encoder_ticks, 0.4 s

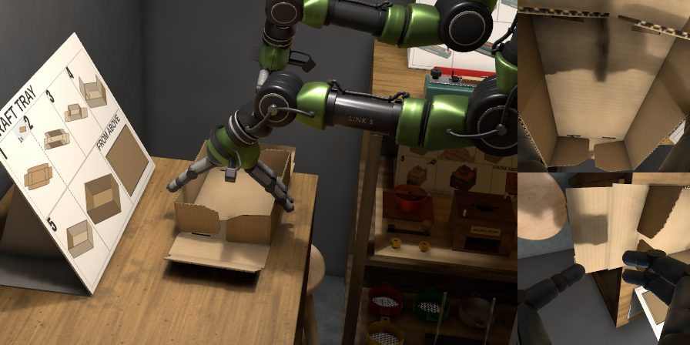R joints -6 5 95 -19 -94 -85, 518 -163 902, 11 37 -92, -5 93 36, 39, tips 0 -29 130, 12 28 130, -12 27 131. L joints -10 2 89 1 -49 -169, 543 120 859, 2 -14 -99, 100 -2 2, 126, tips 0 104 126, 12 -103 128, -12 -100 130. Torso joints 743. Camera 404 1418 1642, 6 -87 -48, -99 -10 6
1981,2100,3128,1830,977,1077,39,0,-29,130,12,28,130,-12,27,131,1936,2071,3057,2054,1493,129,126,0,104,126,12,-103,128,-12,-100,130,743

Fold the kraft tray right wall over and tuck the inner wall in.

2051,2102,2983,1915,1117,1129,39,0,-29,130,12,28,130,-12,27,131,1938,2077,3036,2057,1491,130,126,0,99,130,12,-99,132,-12,-98,131,742
